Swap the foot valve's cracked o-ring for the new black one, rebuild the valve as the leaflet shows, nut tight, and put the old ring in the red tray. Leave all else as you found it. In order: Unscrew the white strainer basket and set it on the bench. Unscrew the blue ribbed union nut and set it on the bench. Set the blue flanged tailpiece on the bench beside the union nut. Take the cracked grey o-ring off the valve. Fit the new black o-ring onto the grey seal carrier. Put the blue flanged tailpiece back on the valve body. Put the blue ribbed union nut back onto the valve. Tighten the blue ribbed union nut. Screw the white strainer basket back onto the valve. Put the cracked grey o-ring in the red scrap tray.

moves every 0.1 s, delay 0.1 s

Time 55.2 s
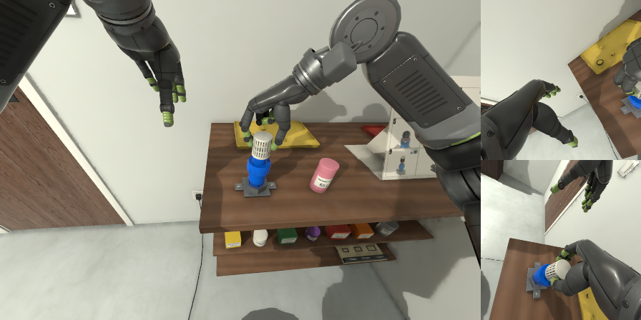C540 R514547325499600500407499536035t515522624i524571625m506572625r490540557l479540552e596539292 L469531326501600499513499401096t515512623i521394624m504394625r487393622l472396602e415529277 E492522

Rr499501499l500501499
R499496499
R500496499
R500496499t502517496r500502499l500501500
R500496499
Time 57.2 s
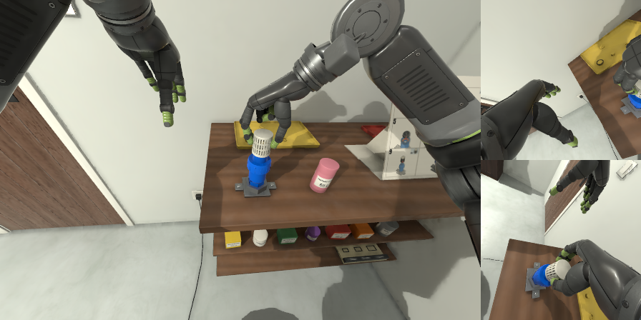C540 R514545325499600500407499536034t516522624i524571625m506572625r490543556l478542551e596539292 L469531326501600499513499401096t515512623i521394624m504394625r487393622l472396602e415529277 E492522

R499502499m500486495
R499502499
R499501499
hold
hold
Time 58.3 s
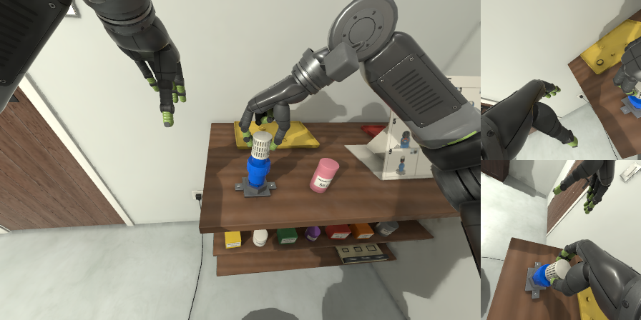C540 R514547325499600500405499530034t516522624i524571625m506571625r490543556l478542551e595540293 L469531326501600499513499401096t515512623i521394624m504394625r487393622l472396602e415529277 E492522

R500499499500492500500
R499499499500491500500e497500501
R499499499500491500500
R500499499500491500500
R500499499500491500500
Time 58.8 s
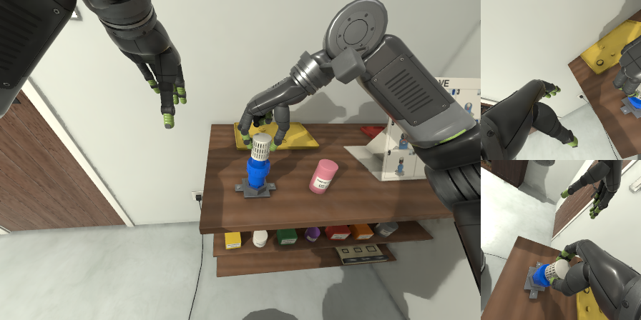C539 R514548326499600499401499516034t518522624i523571626m506571625r490543556l478542551e594541294 L469532327500600499514499401096t515512623i521394624m504394625r487393622l472396602e414529278 E492522

R499499499500490500500t498528491
R499500498500490500500
R499500498500491500500
R499499498500491500500
R499499499500491500500t496528492
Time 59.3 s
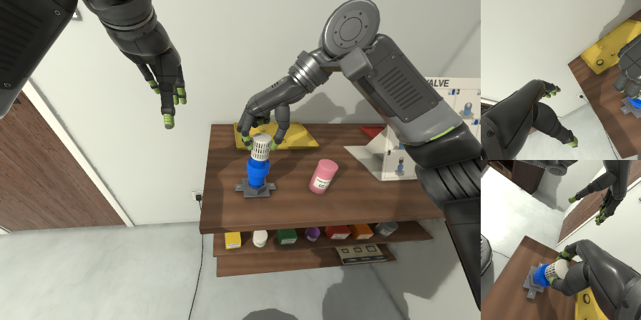C539 R514548326499600499400499501034t518522624i523571626m505571625r490543556l478542551e591542295 L469532327501600499514499401096t515512623i521394624m504394625r487393622l472396602e414529278 E492522

R499499499500491500500
R500499498500491500500
R500499498500492500500t495528491i499484496m501488496
R500499498500493500500
R500498498500494500500
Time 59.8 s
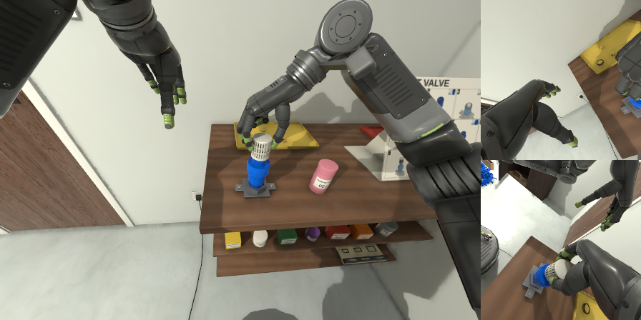C539 R514548326499600499401499488034t518522624i524571626m506571625r490543556l478542551e589543296 L469532327501600499514499401096t515512623i521394624m504394625r487393622l472396602e414529277 E492522

Rt494528491
hold
hold
hold
hold
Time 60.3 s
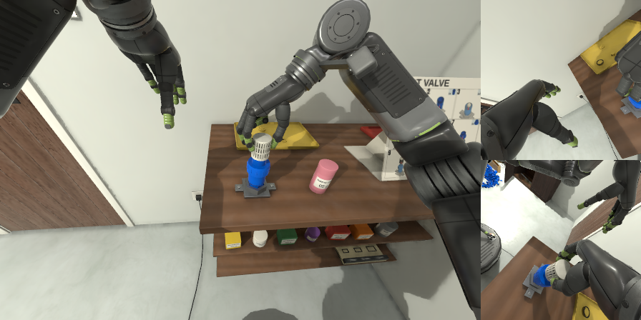C539 R514547326499600499401499485034t515522624i524570626m506571625r490543556l478542551e589543296 L469532327501600499513499401096t515512623i521394624m504394625r487393622l472396602e414529277 E492522

R499498499500496500500
R499499499500494500500
R499499499500492500500
R499499499500490500500
R499498499500489500500
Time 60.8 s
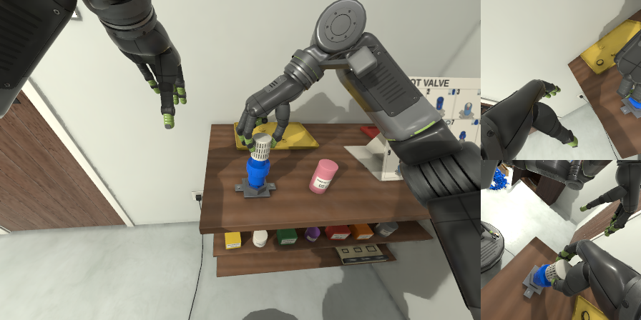C539 R514548326499600499403499476034t514522624i524570626m506572625r490543556l478542551e586543297 L469532327500600499514499401096t515512623i521394624m504394625r487393622l472396602e414529278 E492522

R499498499500488500500
R499498499501488500500
R499498499501487500500
R499498499500487500500e489496503
R499498498500486500500
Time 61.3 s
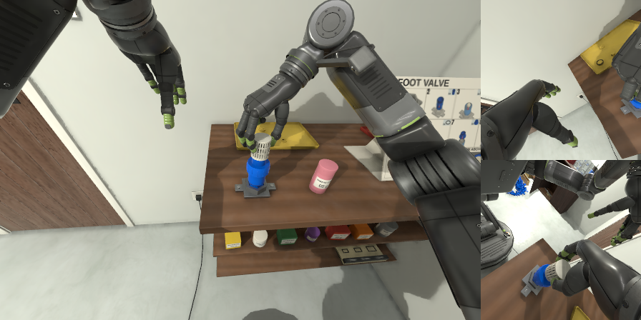C539 R514547326499600499410499457034t516522624i524570626m506571625r490543556l478542551e582543299 L469532327500600499514499401096t515512623i521394624m504394625r487393622l472396602e414529277 E492522

R499498498500486500500
R499498498500486500500e489494502
R499498498500487499500
R499498498500488499500e491491501
R499498499500489500500
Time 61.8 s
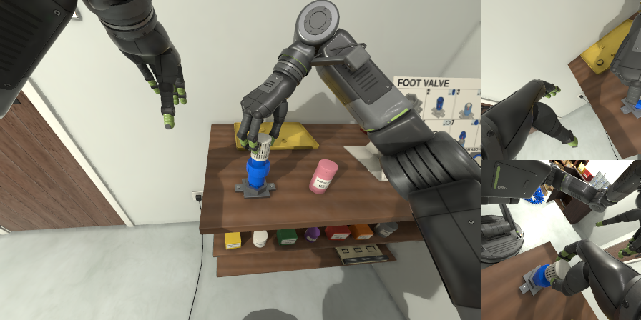C539 R514547326500600499421499439034t516522624i524570626m506571625r490543556l478542551e578540299 L469532327500600499514499401096t515512623i521394624m504394625r487393622l472396602e414529277 E492522

R499498499500489500500e491493501
R499498499500490500500
R500498499500492500500e494493500
hold
hold
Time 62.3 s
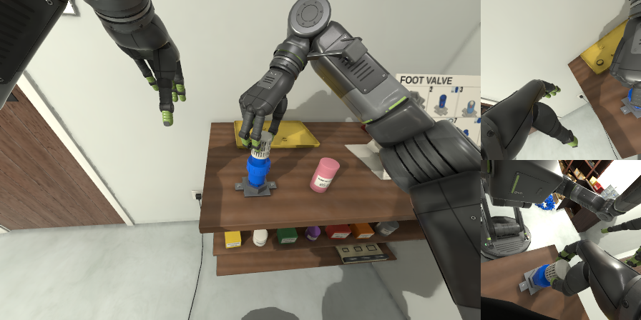C540 R514546326500600499430499429034t516522624i524570626m506571625r490543556l478542551e576535299 L469531326501600499513499401096t515512623i521394624m504394625r487393622l472396602e415528277 E492522

hold
R499498499500499500500
hold
hold
Ri498485496m500486495
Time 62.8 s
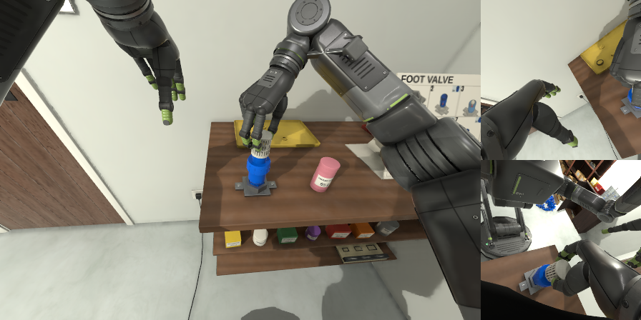C540 R514546326500600499430499428034t514522624i524570626m507572625r490543556l478542551e575535299 L469530326501600499513499401096t515512623i521394624m504394625r487393622l472396602e415528277 E492522

hold
hold
hold
Rt500528492 Li501500500r500508501l500501501
Li502500500m501500500r500538496l502520507
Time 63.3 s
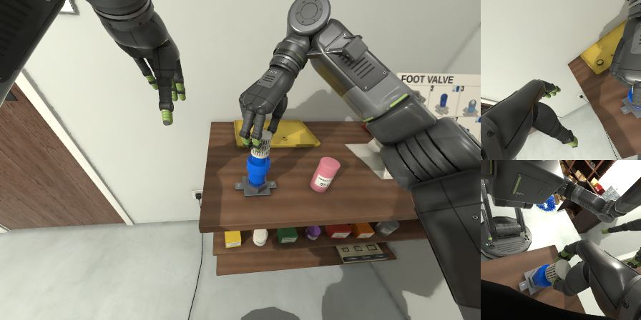C540 R514546326500600499430499428034t513522624i525570626m507572625r490543556l478542551e575535299 L469531326501600499513499401096t515512623i521394624m504394625r487395622l472396602e415528277 E492522

Lm502500500r502563471l505552499
Rt502528492 Li502500500r502555450l507563471
Lr502528451l505543452
Lr501505472
Ll501500484
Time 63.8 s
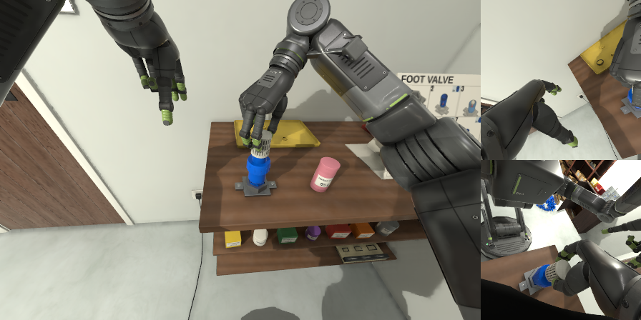C540 R514546326500600499430499428034t513522624i525570626m507572625r490543556l478542551e575535299 L469531326501600499514499401096t515512623i524395624m506394625r489460570l478462565e415528277 E492522

Lr500500497l501500498
Rt503529492 L499499498501500497500r500500498l501500498e494500497
L498501497501500493500l500499497e486501493
Re499501500 L497503497502500488500t500499500i500501500m500501500e479504491
Rt504529491m499485494 L498506496502500485500e475509490
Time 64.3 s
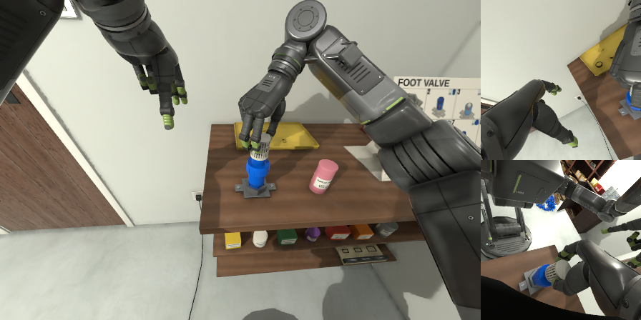C539 R513547327500600499430499428034t513522625i525570626m507572625r490543556l478542551e575536300 L469533326509600501513500401096t515512623i524395624m506394625r490460566l479461560e410530276 E492522

L498508497502500483500t500498501m500502500e474512489
L500505497502500482500e474511487
L500509495502500482500i500501501m500502500
L501511496502500481500e477525490
Re498503501 L502510497503500481500t500499501i500502501m500502500
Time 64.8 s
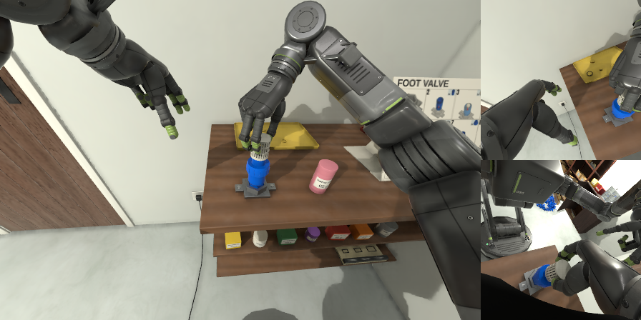C539 R514548327500600499431499428034t514522625i525570626m507572625r490543556l478542551e575536300 L471537326538592505514500401096t515510624i524396625m506396625r490460566l479461560e397538270 E492522

L503511497502500481500
Rt505529492 L504513497502500481500t500498500i500502500e483531491
L505511498502500482500t500498501
L506512496503500483500
R501499498 L507514496502500484500t500494502i500501501m500504501r500500499l500500499
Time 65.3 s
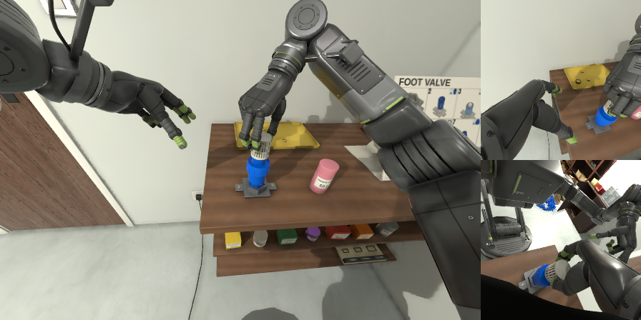C539 R514547327500600499431499428034t515521625i525570626m507571625r490543556l478542551e575536299 L475542324565575509513500401094t515508624i524399625m506398625r490460566l479461560e389552265 E492522

L508514497502500485500t500499500i500501500m500502500r501500500
L509514497502500486500t500496501i500504501m500502500r501500500
L511515497502500487500t500490502i500507501m500505500r500500498l501500498
L512515497501500488500t500501500i500499500m500501500r499500500l501500500
L515515498501501490500t500495501i500501500m500503500r499500499
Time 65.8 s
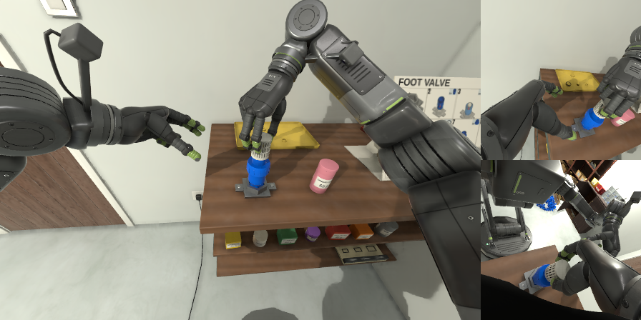C539 R514547327500600499431499428034t516521625i525570626m507571625r490543556l478542551e575536299 L480548324581557511513500401081t515500626i524404626m506403626r490460564l479461558e386565260 E492522

L518514498501500491500t500507498i500498499m500499500r500500502
L522513499501500492500t500503499i500499500m500501500r500500501l500500501
L525512500501500493500t500493501i500504501m500506500r500500499l500500499
L526512501501500495500t500500499i500501499m500500499r500500501l500500501
L527511500501500495500t500495501i500503500m500502500r500500499l500500499
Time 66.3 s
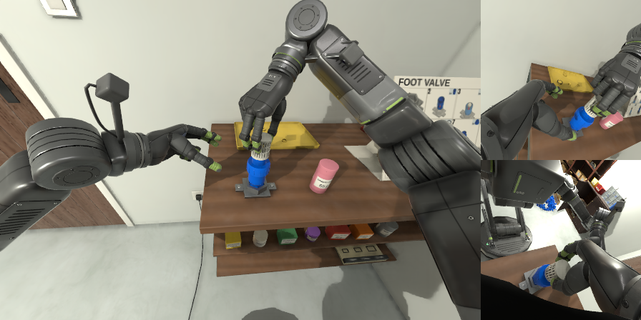C539 R514547327500600499431499428034t516521625i525570626m507571625r490543556l478542551e575536299 L492555324588546511513500401078t515499626i524405627m506406625r490460565l479461559e391575263 E492522

L524510499501500496500t500506498i500497499m501497500r500500501l500500501
L521509499500500497500t500503499i500499500e513510506
L515506499500500498500
Lm500499500
hold
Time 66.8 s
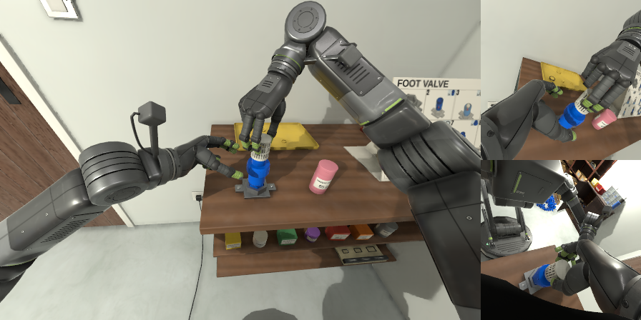C539 R514548327500600499431499428034t516521625i525570626m507571625r490543556l478542551e575537300 L500559325590542511513500401084t515503625i524403626m507403625r490460566l479461560e397580266 E492522

L500499499
hold
Rt504529490m499487495 L501499499t500499500i500501500m500501500
L504500500t500495501m500502500l500500499
L508501500t500498500l501500500
L512503501t500496500m500502500
L515505502t500488501i500505501m500506500r500499498l500500498
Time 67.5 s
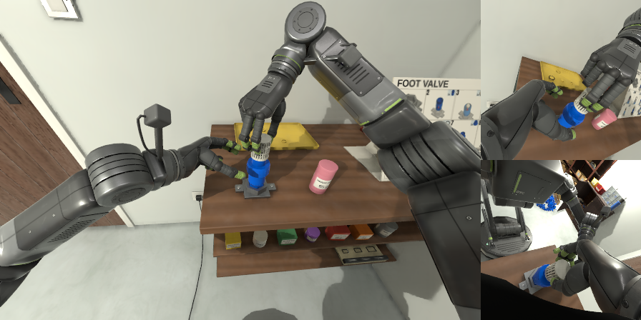C539 R514548327500600499431499428034t517522624i525570626m506571625r490543556l478542551e575537300 L503560325590542511513500401080t515500625i524405626m507405625r490460566l479461559e399581267 E492522

Rt503528491i497484495 L516506503t500499500i500503500m500502500r500499500l500501500
L516506502t500493500i500504500m500505500r500500499l500500499
L515505502t500504499i500497499m499500500r500500501l500500501
L514504501t500502499i500501499m500501500
L513503500t500498500i500502500m500503500
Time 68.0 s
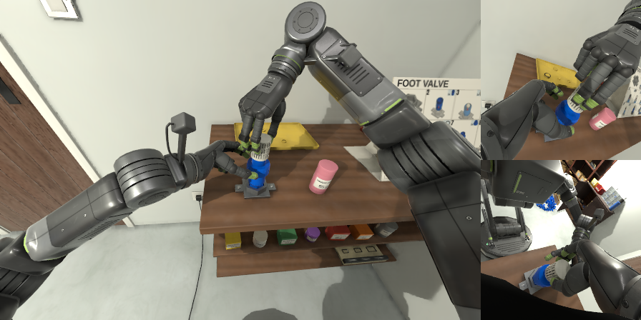C539 R514548327500600499431499428034t517522624i524570625m506571625r490543556l478542551e575537300 L510563327590542511513500401071t515494625i524407626m506410625r490460565l479461559e406583271 E492522

L510502500t500501500i500501500m501500500
L506501499i500501500
Rt502529492 L502500499m500499500
hold
hold
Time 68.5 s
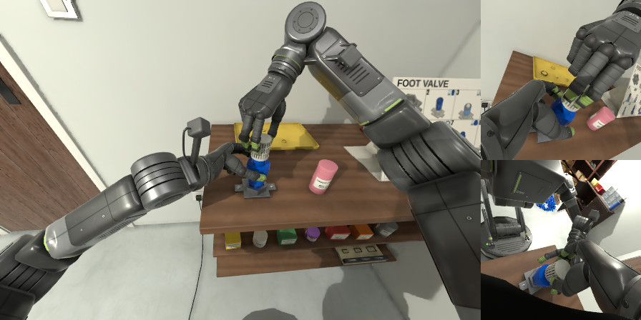C539 R514548327500600499431499428034t517522624i524570625m506571625r490543556l478542551e575537300 L514565327590542512513500401071t515496625i524410625m507410625r490459566l478461559e408584272 E492522

hold
hold
L500497498
hold
hold
hold
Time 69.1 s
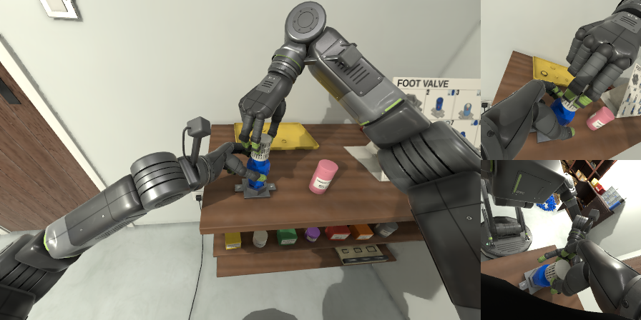C539 R514548327500600499431499428034t516521625i524570625m506571625r490543556l478542551e575536300 L514564327590542512513500401071t515496625i524410625m506410625r490459566l478461559e408584272 E492522

Lt500499500i500503500m500503500
Lt500497500i500505500m500505500
Li500505500m500505500
Lt500497500i500505500m500505500
Rt501529491i498485496 Lt500497500i500505500m500505500
Lt500497500i500505500m500505500
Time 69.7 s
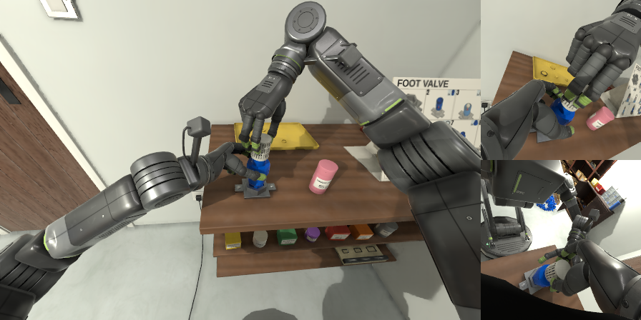C539 R514548327500600499431499428034t516521625i524570625m506571625r490543556l478542551e575536300 L514564327590542512513500401061t515493625i524417625m506416626r490459566l478461559e408584272 E492522

Lt500497500i500505500m500500499
Lt500497500i500499500m500499500
Lt500496500i500499500m500499500
hold
Lt500496500
Lt500496500
Lt500496500
Lt500496500
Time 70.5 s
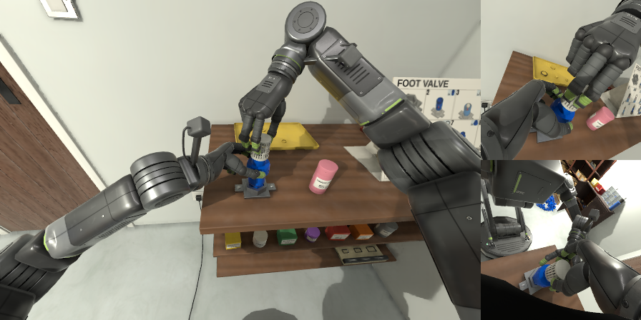C539 R514548327500600499431499428034t515522624i524570625m506571625r490543556l478542551e575537300 L514564327590542512513500401054t515485625i524417625m506416626r490459566l478461559e408584272 E492522

Lt500491499i500505500m500505499r500500499l501500499
Lt501481496i499511499m500511498r500500497l501500497
Lt502472493i499515498m499515497
Lr500500497
L499499499t502471493i499516498m500516497r500500497l501500498
Ll501499498
Lr500500497l501499498
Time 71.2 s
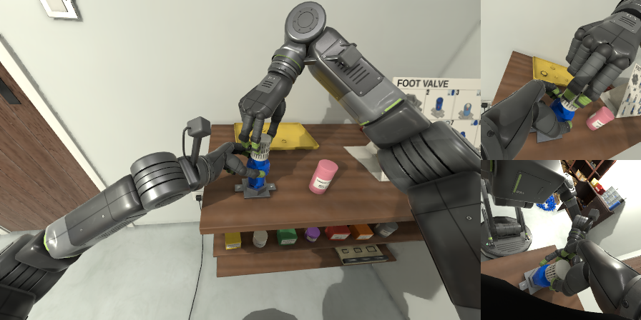C539 R514548327500600499431499428034t515522624i524570625m506571625r490543556l478542551e575537300 L514564327590542512513500401049t515484625i524420625m507418625r490459561l479460555e408584272 E492522

Lr500500497l500500498
hold
Li498515498r500499497l500500498
hold
R500498498
R500497498 Lr499499499l500499499
hold
R499496499
Lr500499499l500499499
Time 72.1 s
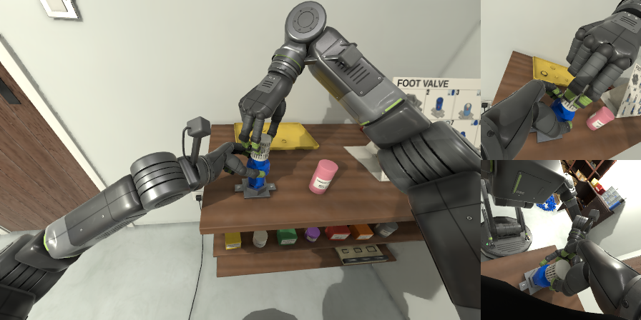C539 R514548327500600499431499428034t515522624i524570625m506571625r490543556l478542551e575536300 L514564327590542512513500401049t515484625i524420625m507418625r490458557l479459551e408584272 E492522

R500495499
R500495498
R500495498
R500495499 L500500498500500500500
R500494499
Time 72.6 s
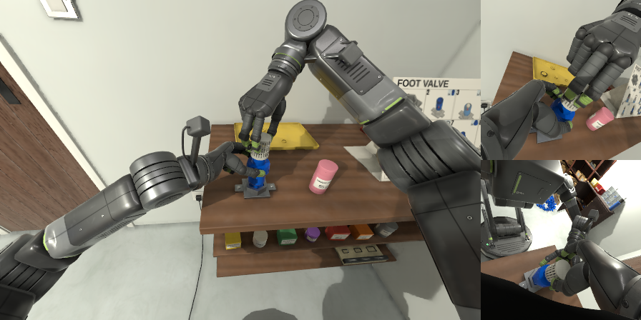C539 R514547327500600499431499428034t515522624i524570625m506571625r490543556l478542551e575536300 L514564327590542512513500401050t516484625i525420625m507418625r490457556l478458551e408584272 E492522

hold
R500494498e500494499
R500496499 L500499499e498498501
R500498500
R500496499
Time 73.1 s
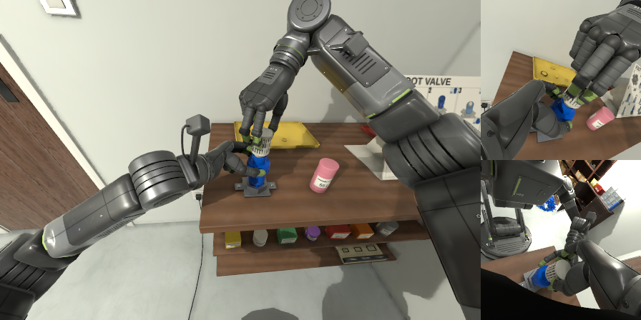C539 R514544327500600499430499428034t515522624i524570625m506571625r490543556l478542551e575533298 L514563326590542512513500401049t515484625i524420625m507418625r490457556l478458551e408583272 E492522

R500498498
R500497499
R500497499
R499497498
R499497498
